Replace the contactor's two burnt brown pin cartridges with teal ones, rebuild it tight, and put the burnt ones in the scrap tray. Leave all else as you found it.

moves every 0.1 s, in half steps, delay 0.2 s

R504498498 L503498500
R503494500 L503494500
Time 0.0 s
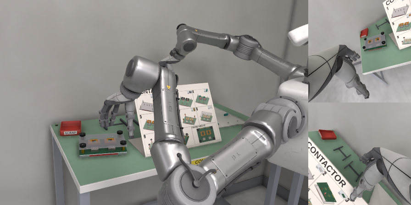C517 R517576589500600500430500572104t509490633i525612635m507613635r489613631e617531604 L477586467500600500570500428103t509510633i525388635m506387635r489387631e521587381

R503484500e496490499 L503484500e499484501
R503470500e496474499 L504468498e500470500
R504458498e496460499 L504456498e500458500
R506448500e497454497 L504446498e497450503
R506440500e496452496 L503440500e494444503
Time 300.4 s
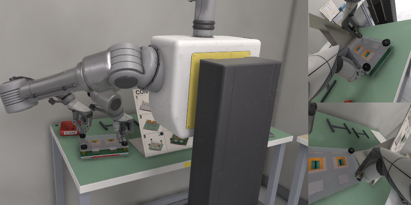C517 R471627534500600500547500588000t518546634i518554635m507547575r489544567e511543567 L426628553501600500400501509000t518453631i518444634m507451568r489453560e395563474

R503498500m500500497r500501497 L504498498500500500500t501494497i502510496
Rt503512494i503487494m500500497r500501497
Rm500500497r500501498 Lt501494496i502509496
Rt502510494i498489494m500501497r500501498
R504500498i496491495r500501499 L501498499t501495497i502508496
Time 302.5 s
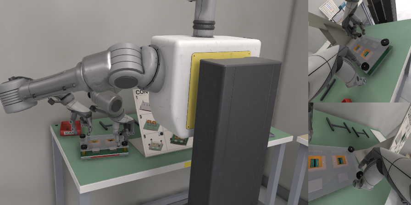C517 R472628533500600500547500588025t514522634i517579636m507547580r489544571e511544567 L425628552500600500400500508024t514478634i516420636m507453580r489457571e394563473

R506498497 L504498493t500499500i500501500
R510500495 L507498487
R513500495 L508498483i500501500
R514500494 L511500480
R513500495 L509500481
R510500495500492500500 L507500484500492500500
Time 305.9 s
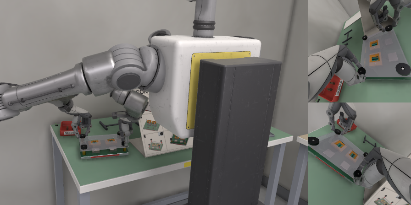C517 R475629532500600500465500594012t515530634i517569636m507547577r489544569e512528570 L426629548500600500427500431011t515470634i517432636m507453578r489457570e391563448

R501498499500588500500t501517495m500500497r500500497 L501498499499588501500t501483495i503518494m500500497r500500497
R501498499500612500500t501517495m500500497r500501497 L501498499500612500500t501484496i503519494m500500497r500499497
R504498498500610500500t501517495m500500497r500501497e500574489 L503496500499612499500t501485496m500500497r500499497
R506498497500572500500t501517495i502483494m500500497r500501497 L504496498497574500500t501485496m500500497r500499497
Rt502517495m500500497r500501498 L504496498497532500500t501485496m500500497r500499497
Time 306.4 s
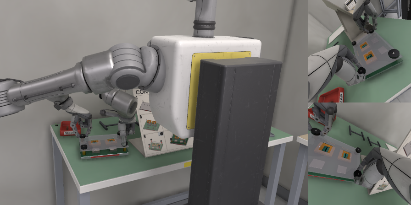C517 R475629532500600500516500599010t515531634i517567636m507547573r489544564e511536568 L426629548499600501403499475010t516468634i516431636m507453573r489456565e391562460

R507498493t501517495m500501497r500501498 Lt500486496m500500497
R507498493501500499500t501518495i501486495r500501499 Lt500486496m500499498r500499498
Rt501517495i501485495m500501499r500501499 Lt500486496m500499498r500498499
Rt502517495 Lt500486496
R503498500500500500500t502517495 L504498498500500500500t500486496
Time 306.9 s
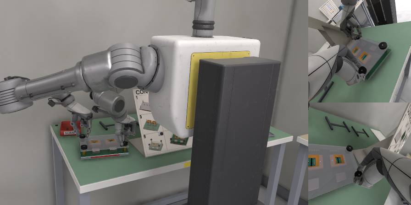C517 R474629533500600500546500589010t515531634i518566635m507548568r489546561e511543567 L426629548500600501400500507009t516468634i516431636m507453569r489455561e393562468

R504498498t502517495 Lt500486496
Rt501517495 Lt500486496
Rt502517495 Lt500486496
Rt501514496i502488496 Lt500488497i503517495
R507498496t501506499i501495499 Lt500495499i501507498
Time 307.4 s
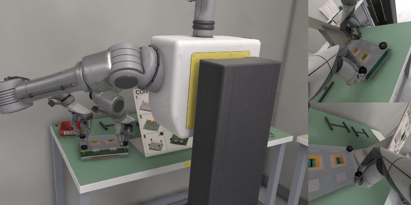C517 R474629533500600500547500588010t515531634i517566635m507548568r489546560e511543567 L426629548500600501400500507010t516468634i516432636m507452568r489453560e393562468

R508498494t500499500i500501500 Lt500501500i500499500
R508498494 L503498497499500501500
Rt500499500 Li500499500
Ri499500500 Lt500501500
R506498497t500498500i500501500 Lt500502500i500499500
Rt499494499i499506499m500500502r500499502 Lt499506500i500494499m500500502r500501502
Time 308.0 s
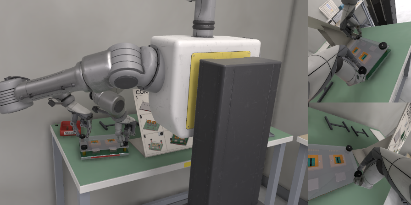C517 R474629533500600500547500588013t515529634i517569636m507548568r489546560e511543567 L426629548500600500400500507012t515470634i516430636m507452568r489453560e393562469

Rt498490500i499512499m500499505r500499506 Lt498510500i500489499m500501505r500503506
Rt498489500i499515499m500497506r500499506 Lt498511500i500488499m500501506r500503507
Rt498489500i500513500m500498508r500499506 Lt498511500i500490500m499500507r500502507
Rt499492500i501508500m500500507r500499505 Lt498510500i500492500m499500507r500501505
Rt499496500r500499504 Lt499506500m500500506
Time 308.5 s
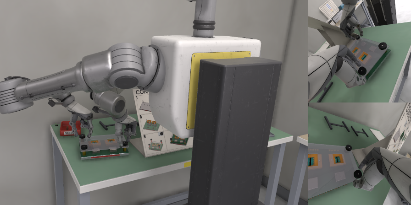C517 R475629532500600500547500589028t514520634i516581635m507547572r489545565e511543567 L426629548500600500400500507027t514479634i516419635m507453572r489456566e393562469

Rm500501503r500499503 Lt500502500r500500502
hold
L501496499t500499500
hold
hold
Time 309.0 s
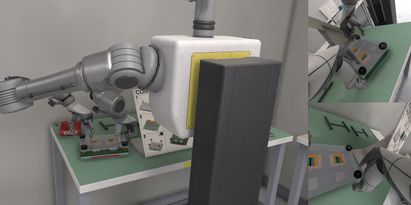C517 R475629532500600500547500589039t512513634i517588635m507547580r489543571e511543567 L426629548500600500400500507039t512488634i516412635m507453580r489457571e393562469

hold
R503492500 L504490498
R501484499e496480499 L504480498
R501476499e493464499 L501468499
R498474496500498500500e490464493 L500460497
R491466495500496500500e490454493 L495446490500496500500
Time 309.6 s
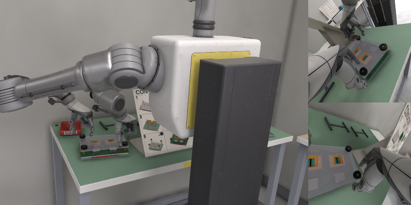C517 R475627532500600500546500589039t512513634i517588635m507547580r489543571e511541567 L426626548500600500400500507039t512487634i516412635m507453580r489457571e393561468

R484454493500494500500e487448488 L485430484500490500500
R480438492500492500500e490436488 L469430469500480500500e490478485
R477422492500490500500e490420485 L455436455500472500500e482454434
R479412494500488500500e494406483 L444448445500466500500e481442417
R484410493500486500500e502414489 L436450440500462500500e487438411
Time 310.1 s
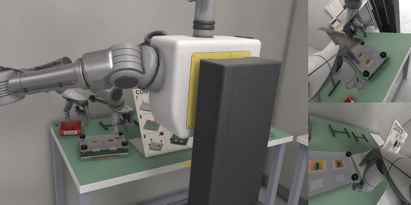C517 R471615531500600500542500591039t512513634i517588635m507547580r489543571e507528564 L421611543499600500400499498039t512487634i516411635m507453580r489457571e390554462

R489416498500488500500e510434498 L439456443500464500500
R493426499500490500500e510440495 L444460448500468500500
R496446502500492500500e507444490 L459470462500474500500
R497464500500494500500e504454487 L472478471500482500500
R500482500e501476490 L487488485
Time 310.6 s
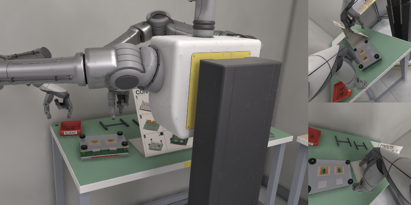C517 R467594530500600500532500595039t512513634i517588635m507547580r489543571e508508562 L406600529499600500405499467039t512487634i516411635m507453580r489457571e387539440

hold
R503498500 L503498500499500499500
hold
hold
hold
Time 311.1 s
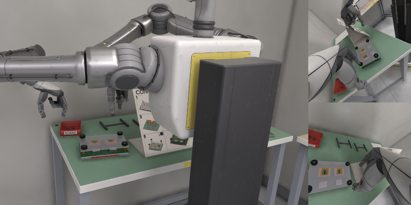C517 R466591530500600500531500595039t512513634i517588635m507547580r489543571e509501560 L403598527500600500407500462039t512487634i516411635m507453580r489457571e387535435

hold
hold
L501500501
hold
L503498500
